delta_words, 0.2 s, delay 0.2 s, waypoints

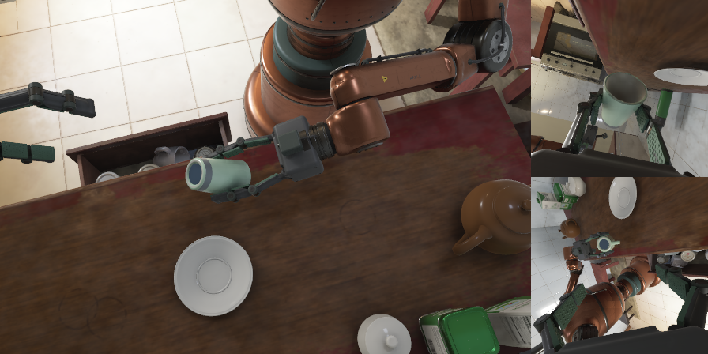R -290 577 268, 69 70 17, -68 71 -17, 138. L -82 716 247, -93 30 -23, 24 1 -97, 63. Camera 1218, 0 95 33, 100 0 0

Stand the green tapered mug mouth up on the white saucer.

R left 10 up 4 away 4 tipleft 1 L left 1 tipaway 0 close 9
